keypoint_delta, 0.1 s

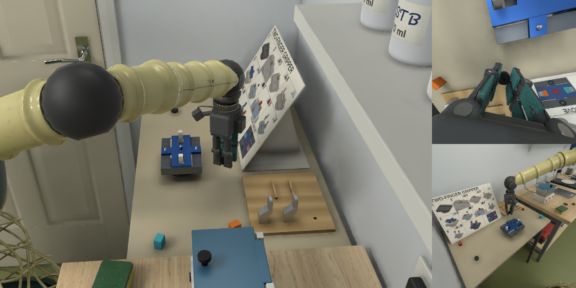R 21 742 1010, 0 100 0, 40 0 91, 20. Camera 774, 0 57 82, 100 0 0

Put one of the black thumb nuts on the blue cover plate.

R482484530512500517489499484
